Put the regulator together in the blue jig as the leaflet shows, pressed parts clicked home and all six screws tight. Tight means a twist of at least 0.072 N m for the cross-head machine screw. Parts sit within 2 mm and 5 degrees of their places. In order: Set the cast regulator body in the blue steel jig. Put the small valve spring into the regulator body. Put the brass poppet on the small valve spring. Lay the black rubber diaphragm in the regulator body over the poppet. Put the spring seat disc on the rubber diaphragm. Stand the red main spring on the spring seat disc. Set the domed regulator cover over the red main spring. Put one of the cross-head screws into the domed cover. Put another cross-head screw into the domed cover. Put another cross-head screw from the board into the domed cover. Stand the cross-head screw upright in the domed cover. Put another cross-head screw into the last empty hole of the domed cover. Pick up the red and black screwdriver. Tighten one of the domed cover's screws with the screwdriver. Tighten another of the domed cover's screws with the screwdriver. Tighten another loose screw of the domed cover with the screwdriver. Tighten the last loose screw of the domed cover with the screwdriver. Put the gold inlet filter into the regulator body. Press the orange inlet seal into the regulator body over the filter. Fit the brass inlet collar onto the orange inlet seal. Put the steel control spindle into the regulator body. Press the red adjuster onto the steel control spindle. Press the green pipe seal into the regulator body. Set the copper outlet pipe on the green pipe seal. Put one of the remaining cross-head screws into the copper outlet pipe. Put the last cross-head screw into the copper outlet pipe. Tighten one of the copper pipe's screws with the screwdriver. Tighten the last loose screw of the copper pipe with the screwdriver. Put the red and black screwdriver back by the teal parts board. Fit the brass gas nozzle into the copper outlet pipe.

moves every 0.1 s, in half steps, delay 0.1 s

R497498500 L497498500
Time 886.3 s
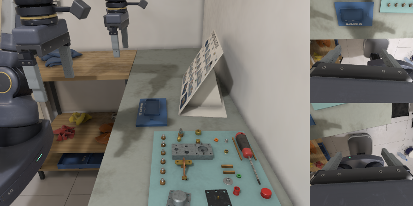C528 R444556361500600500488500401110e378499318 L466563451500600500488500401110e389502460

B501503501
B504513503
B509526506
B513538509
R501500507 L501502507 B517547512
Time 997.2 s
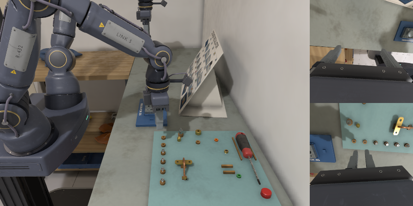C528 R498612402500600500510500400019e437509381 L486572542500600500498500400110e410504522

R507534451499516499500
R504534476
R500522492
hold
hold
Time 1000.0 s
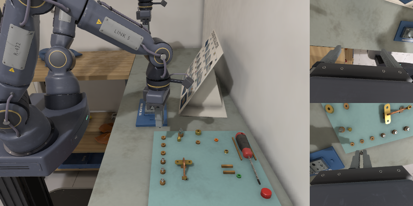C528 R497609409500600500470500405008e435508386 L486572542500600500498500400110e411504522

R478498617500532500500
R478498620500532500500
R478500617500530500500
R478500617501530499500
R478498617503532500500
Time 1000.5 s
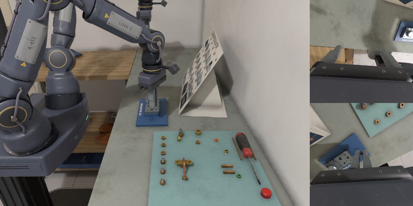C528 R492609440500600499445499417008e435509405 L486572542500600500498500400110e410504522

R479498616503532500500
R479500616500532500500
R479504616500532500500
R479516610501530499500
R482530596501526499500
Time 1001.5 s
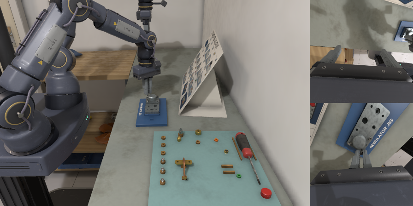C528 R486618478499600500419499441008e435521432 L486572542500600500498500400110e410504522

hold
hold
R499500499
R500504497
R499508496
R499510496
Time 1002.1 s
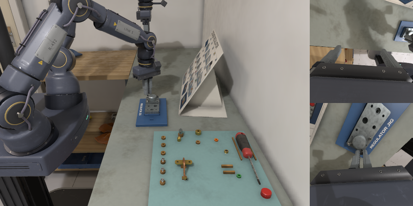C528 R486619478499600500419499441008e436522432 L486572542500600500498500400110e410504522

R499510499
R499510499
R499510499
R497510497
R499510499
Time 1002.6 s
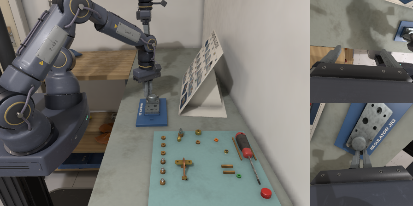C528 R486622478499600500419499441008e436523432 L486572542500600500498500400110e410504522

hold
R499498499
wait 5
R500500497
hold
R500502497
hold
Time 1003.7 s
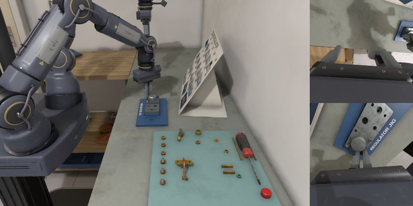C528 R486622478499600500419499441008e437523433 L486572542500600500498500400110e410504522

hold
hold
R500496497
R500492497
R500486497
R499498499
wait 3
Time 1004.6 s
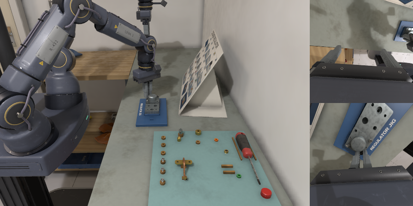C528 R486622478499600500419499441008e436523433 L486572542500600500498500400110e410504522

hold
hold
hold
R500502497
hold
R500502497
hold
hold
R499498499
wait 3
R499498499500500500515
R499500499500500500508
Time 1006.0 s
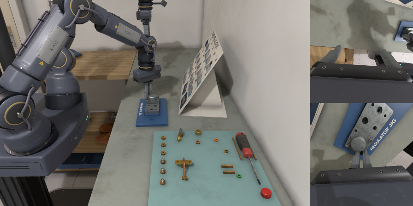C528 R486622478499600500419499441008e436523433 L486572542500600500498500400110e411504522

hold
hold
hold
hold
hold
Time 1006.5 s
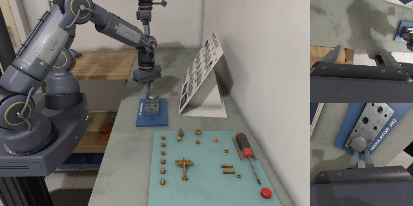C528 R486622478499600500419499441016e437523433 L486572542500600500498500400110e410504522

hold
R497482497
R500468492
R507462465500500497500
R516470431
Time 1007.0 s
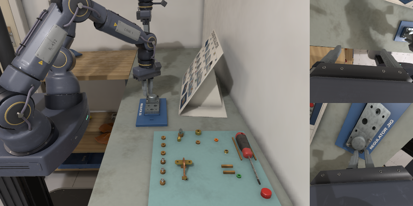C528 R486617477499600501420500441017e435520430 L486572542500600500498500400110e410504522

R523486398
R532510379494502500482
R528538391
R520560415
R513560431
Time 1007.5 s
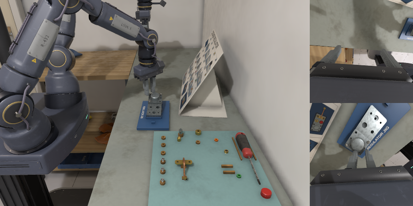C528 R490615467502600508422506438010e436515420 L485572543500600500498500400110e410503522

hold
hold
hold
hold
R509508475490504499500
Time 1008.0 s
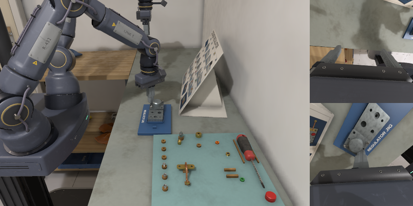C528 R490620461499600504420502440000e438517420 L486572542500600500498500400110e411504522

hold
hold
hold
R507514479
R507522479
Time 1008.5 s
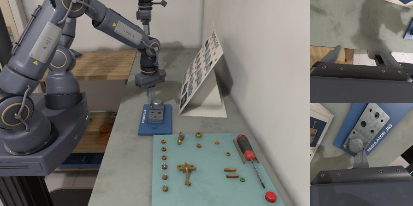C528 R490620461499600503420501440000e438517420 L486572542500600500498500400110e411504522

R507526479
R509524477
R509528477
R509530477
R509532477
R509534477
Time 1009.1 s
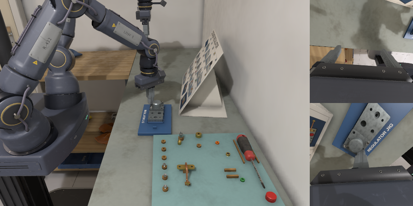C528 R489621461500600503420502440000e438517421 L485572542500600500498500400110e411504522

hold
hold
R509528477
R509522477
R509520477
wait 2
R506512480
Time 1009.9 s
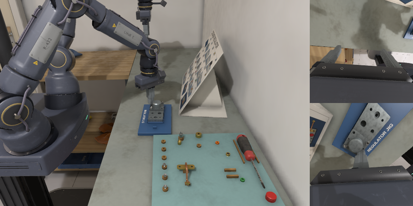C528 R489621461500600503420502440000e438517421 L485572542500600500498500400110e411504522

R506502483
R504492484
R503480486
R502466487
R500456489496502499540
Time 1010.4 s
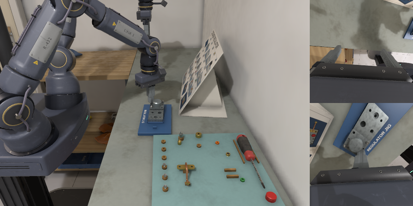C528 R490619460499600502420500440000e437516421 L486572542500600500498500400110e411504522

R501452490497502497540
R500454494499498499540
R501466496499484499540
R501480496499470499540
R501486493500464500540
